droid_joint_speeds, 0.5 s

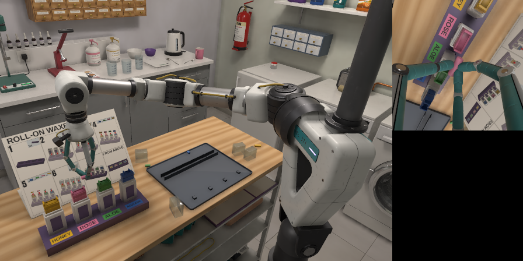R joints 78 40 -63 70 -106 104 -97, 634 -256 206, 0 0 -100, 53 -85 0, 4, tips 0 -13 199, 5 4 199, -4 4 200. Torso joints 439. Base. Camera 395 517 811, -13 -86 -49, -99 11 6

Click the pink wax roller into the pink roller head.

[0.00, -0.12, -0.03, -0.18, -0.05, -0.07, -0.05, 1.00, 0.000, 0.000, 0.000, 0.000, 0.000, 0.000, 0.000, 0.000, 0.000, 0.000, 0.000, 0.000, 0.000]
